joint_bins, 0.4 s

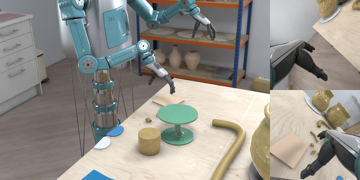R joints 18 14 -44 105 -11 -87 58, 431 -108 938, -1 0 -100, 97 -25 -1, 96, tips 15 -27 114, 21 121 115, 4 121 116. L joints 19 36 0 112 33 -88 13, 475 357 1080, 0 0 -100, -100 0 0, 96, tips 15 12 123, 21 -106 124, 4 -106 125. Torso joints 463. Camera 1134 -1548 1664, -46 78 -41, 87 49 -4

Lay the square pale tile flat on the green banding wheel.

137 95 111 61 105 154 158 255 128 128 128 128 128 128 128 128 128 128 128 128 128 128 128 128 255 128 128 128 128 128 128 128 128 128 128
